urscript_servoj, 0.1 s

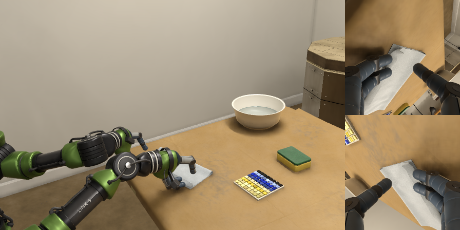R joints -20 -9 116 -36 -32 -129, 576 -84 39, 65 20 -74, -76 20 -61, 32, tips 0 -25 145, 12 24 146, -12 24 146. L joints -39 -7 114 -76 -77 -93, 515 104 39, 64 21 -73, 50 61 62, 31, tips 0 25 146, 12 -24 147, -12 -23 147. Torso joints 472. Camera 178 -860 656, 39 82 -43, 89 -46 -7
servoj([-0.3438, -0.1627, 2.0262, -0.6219, -0.5587, -2.2477]) # right
rq_move(191) # right
set_thumb([0.000, -0.025, 0.145]) # right
set_index([0.012, 0.024, 0.146]) # right
set_middle([-0.012, 0.024, 0.146]) # right
servoj([-0.6841, -0.1303, 1.9934, -1.3231, -1.3451, -1.6224]) # left
rq_move(192) # left
set_thumb([0.000, 0.025, 0.146]) # left
set_index([0.012, -0.024, 0.147]) # left
set_middle([-0.012, -0.023, 0.147]) # left
set_torso([0.472])

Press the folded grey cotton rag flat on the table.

servoj([-0.3427, -0.1473, 2.1061, -0.4929, -0.7056, -2.3998]) # right
rq_move(194) # right
set_thumb([0.000, -0.024, 0.146]) # right
set_middle([-0.012, 0.024, 0.147]) # right
servoj([-0.6931, -0.1153, 2.0704, -1.2422, -1.4118, -1.7448]) # left
rq_move(194) # left
set_thumb([0.000, 0.024, 0.146]) # left
set_index([0.012, -0.023, 0.146]) # left
set_middle([-0.012, -0.024, 0.147]) # left
